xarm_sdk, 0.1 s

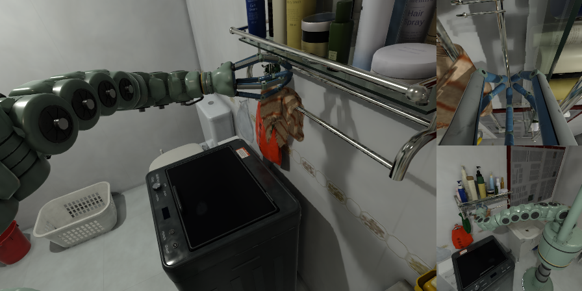R 676 393 1359, 92 -38 -2, -32 -79 52, 18, tips 0 -15 191, 14 -5 191, 9 12 192, -9 12 192, -15 -5 191. Camera 324 -132 1612, 19 78 -59, 92 -36 -17
arm.set_servo_cartesian([676.2, 393.0, 1358.6, 92.0, -58.4, 65.8])
arm.set_gripper_position(82)
arm.move_thumb(0.0, -15.4, 191.4)
arm.move_index(14.2, -4.6, 191.4)
arm.move_middle(8.6, 11.9, 191.7)
arm.move_ring(-8.7, 12.0, 191.7)
arm.move_little(-14.5, -4.7, 191.2)

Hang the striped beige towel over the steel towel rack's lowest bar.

arm.set_servo_cartesian([675.7, 393.0, 1358.6, 91.4, -58.6, 66.6])
arm.move_thumb(0.0, -15.5, 191.4)
arm.move_index(14.6, -4.5, 191.5)
arm.move_middle(9.1, 12.0, 191.8)
arm.move_ring(-9.2, 12.1, 191.8)
arm.move_little(-16.4, -5.7, 191.6)
